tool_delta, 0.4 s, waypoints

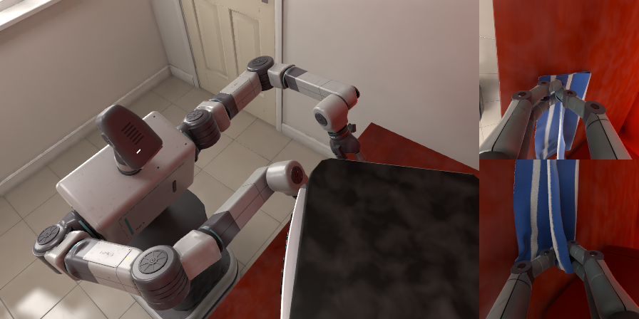R 191 919 487, 59 80 -13, 68 -58 -45, 0, tips 0 -5 146, 12 3 148, -12 5 147. L 290 921 659, 41 87 -27, 72 -50 -49, 0, tips 0 3 146, 12 -4 146, -12 -4 147. Camera 1868, -7 78 62, 100 9 0

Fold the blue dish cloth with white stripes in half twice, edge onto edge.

R495496496t500529482i500476486m500478488 L500500499500500500500t500473483i500521489m500522487
